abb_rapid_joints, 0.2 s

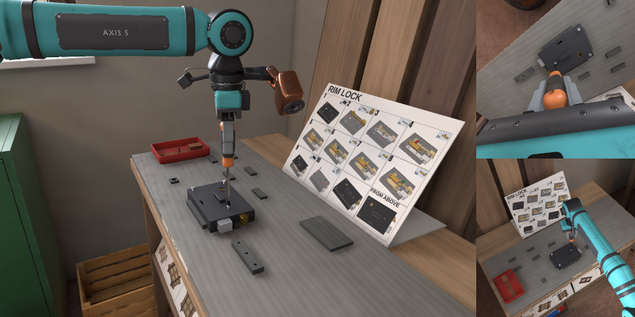R joints 7 6 86 0 88 11, 715 -76 208, -1 0 -100, 31 95 0, 33. Camera 464 -708 478, 37 84 -41, 92 -40 0
MoveAbsJ [6.6,6.1,85.7,0.0,88.3,11.4], vmax, fine, tool0;
g_MoveTo 33.0;

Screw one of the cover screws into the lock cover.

MoveAbsJ [6.5,6.1,86.0,-0.1,87.7,35.6], vmax, fine, tool0;
g_MoveTo 23.4;
